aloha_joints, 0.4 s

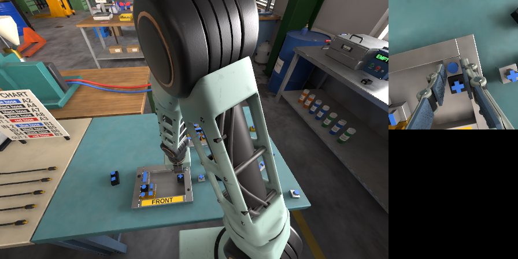R joints -42 25 -11 138 -22 6 51, 366 165 59, 23 0 -97, 4 -100 1, 27. Torso joints 415. Base. Camera 0 129 702, 69 -6 -72, -8 -100 0
[-0.726, 0.429, -0.195, 2.414, -0.383, 0.111, 0.891, 0.20, 0.415, 0.000, 0.000, 0.000]

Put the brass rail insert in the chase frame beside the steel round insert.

[-0.655, 0.356, -0.146, 2.405, -0.364, 0.191, 0.850, 0.20, 0.415, 0.000, 0.000, 0.000]
